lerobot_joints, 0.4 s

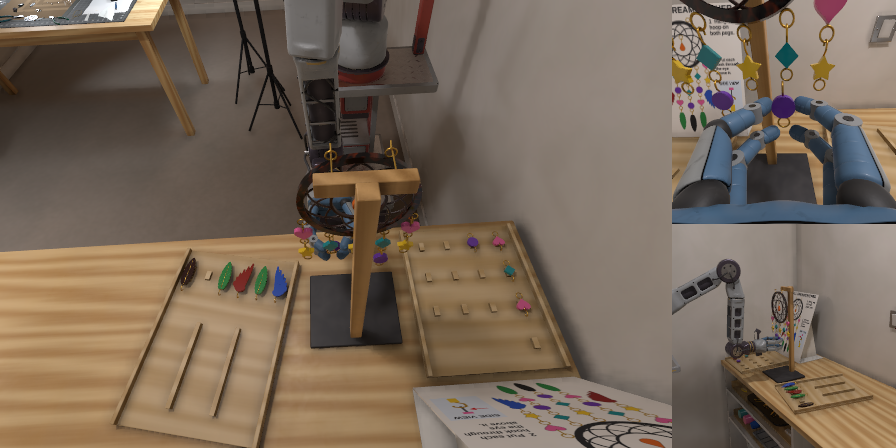R joints 16 56 129 -17 -94 88, 838 -105 1010, 100 1 -3, 1 -100 0, 22, tips 18 -19 147, 18 19 147, -18 14 145, -18 -13 145. Torso joints 513. Base. Camera 1146 -105 1551, -56 1 -83, 6 100 -2
{"j1.pos": 16.4, "j2.pos": 56.3, "j3.pos": 129.2, "j4.pos": -17.0, "j5.pos": -93.8, "j6.pos": 88.4, "grip.pos": 17, "thumb_x.pos": 18.4, "thumb_y.pos": -19.1, "thumb_z.pos": 146.7, "index_x.pos": 18.4, "index_y.pos": 18.6, "index_z.pos": 146.9, "middle_x.pos": -18.4, "middle_y.pos": 13.6, "middle_z.pos": 144.9, "ring_x.pos": -18.4, "ring_y.pos": -12.9, "ring_z.pos": 144.6, "t1.pos": 512.8, "forward.pos": 0.0, "left.pos": 0.0, "turn_left.pos": 0.0}

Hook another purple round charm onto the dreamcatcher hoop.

{"j1.pos": 16.8, "j2.pos": 56.8, "j3.pos": 127.1, "j4.pos": -17.0, "j5.pos": -93.7, "j6.pos": 88.6, "grip.pos": 6, "thumb_x.pos": 18.4, "thumb_y.pos": -17.1, "thumb_z.pos": 145.7, "index_x.pos": 18.4, "index_y.pos": 15.8, "index_z.pos": 145.9, "middle_x.pos": -18.4, "middle_y.pos": 16.7, "middle_z.pos": 146.1, "ring_x.pos": -18.4, "ring_y.pos": -15.9, "ring_z.pos": 145.8, "t1.pos": 512.9, "forward.pos": -0.2, "left.pos": 0.0, "turn_left.pos": 0.0}
